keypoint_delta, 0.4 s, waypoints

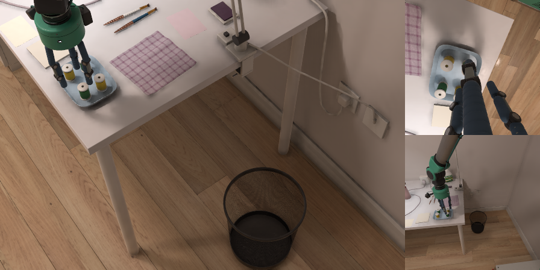R -342 1086 948, 0 100 0, 11 0 -99, 56. Camera 1935, -3 82 58, 100 3 0

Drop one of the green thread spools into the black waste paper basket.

R505562507
